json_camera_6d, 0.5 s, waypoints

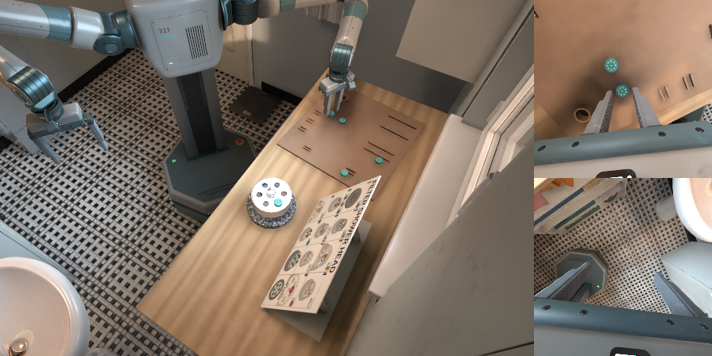R -557 -77 1057, 1 54 84, -94 30 -18, 128. L 259 -277 1429, 1 55 84, -84 46 -29, 39. Base. Camera 1088, -1 -55 -84
{"right": {"position": [-0.557, -0.077, 1.057], "rotation": [0.347, 0.784, -0.514, -0.938, 0.297, -0.180], "gripper": 0.128}, "left": {"position": [0.259, -0.277, 1.429], "rotation": [0.539, 0.702, -0.465, -0.842, 0.458, -0.285], "gripper": 0.039}, "base": [0.000, 0.000, 0.000]}

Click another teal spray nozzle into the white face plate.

{"right": {"position": [-0.557, -0.077, 1.057], "rotation": [0.347, 0.784, -0.515, -0.938, 0.297, -0.180], "gripper": 0.128}, "left": {"position": [0.259, -0.271, 1.438], "rotation": [0.539, 0.702, -0.466, -0.842, 0.457, -0.285], "gripper": 0.039}, "base": [0.000, 0.000, 0.000]}
